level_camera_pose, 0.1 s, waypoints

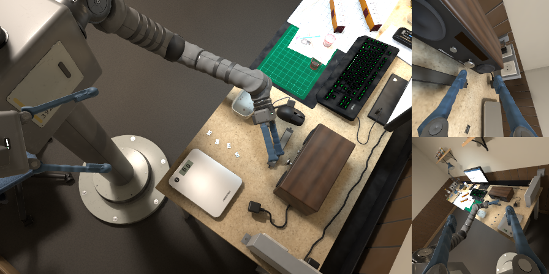R -193 520 213, 83 45 35, 15 41 -90, 124. L 251 1011 330, 27 40 -87, -46 -74 -49, 70. Camera 1092, 1 93 36, 100 -1 0
R452630303583545535515541410124 L563753333527540413454426451070

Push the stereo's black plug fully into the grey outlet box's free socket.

R452630303583545534515541410124 L549748323533539414430449451070
